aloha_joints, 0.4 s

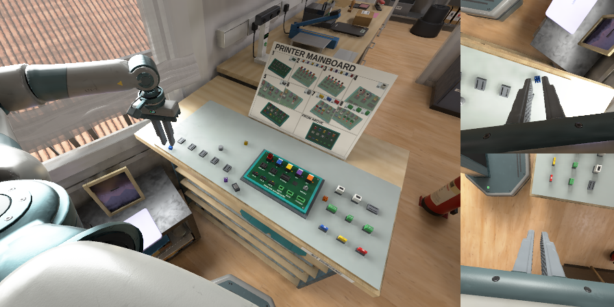R joints 109 74 -83 143 -66 101 -9, 344 -339 1088, 0 0 -100, 99 -16 0, 13. L joints 72 78 -80 120 -97 85 -121, 460 452 896, 0 0 -100, -30 96 0, 19. Torso joints 706. Base. Camera 122 35 1426, 57 28 -78, 45 -90 0
[1.258, 1.362, -1.402, 2.094, -1.694, 1.481, -2.109, 0.15, 1.900, 1.289, -1.449, 2.501, -1.159, 1.756, -0.157, 0.10, 0.706, 0.000, 0.000, 0.000]

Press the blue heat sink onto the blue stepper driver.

[1.251, 1.359, -1.404, 2.094, -1.704, 1.476, -2.103, 0.15, 1.900, 1.289, -1.448, 2.501, -1.158, 1.756, -0.157, 0.10, 0.706, 0.000, 0.000, 0.000]
